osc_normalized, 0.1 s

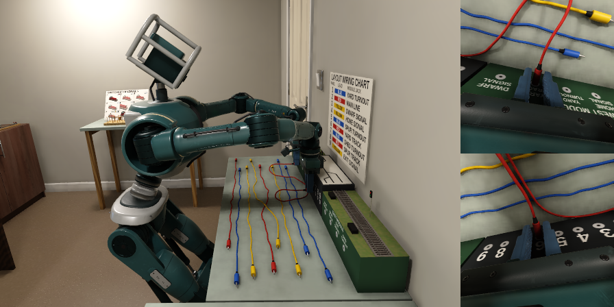R 530 -27 51, 0 0 -100, 0 100 0, 20. L 528 257 52, 0 -1 -100, -1 100 -1, 20. Base. Camera 324 -1049 508, -6 95 -30, 100 5 -5

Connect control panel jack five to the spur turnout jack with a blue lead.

[0.000, -0.001, 0.009, 0.000, 0.000, 0.000, 0.53, 0.003, 0.001, 0.007, 0.000, 0.000, 0.000, 0.64, 0.000, 0.000, 0.000]
